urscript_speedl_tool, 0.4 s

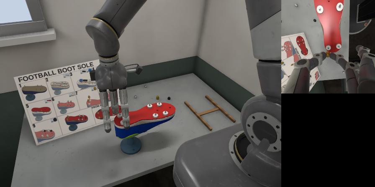R -100 440 528, 0 100 0, 17 0 -99, 7, tips 0 -17 175, 30 96 176, 0 14 177, -30 102 174. Base. Camera 656, -1 59 81, 100 2 0

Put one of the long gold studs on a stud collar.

speedl(in_tool([0.007, 0.001, -0.001, 0.00, 0.00, -0.01]), a=5)
rq_move(255)
set_thumb([0.000, 0.000, 0.000])
set_index([0.000, 0.000, 0.000])
set_middle([0.000, 0.000, 0.000])
set_ring([0.000, 0.000, 0.000])
set_base([0.000, 0.000, 0.000])
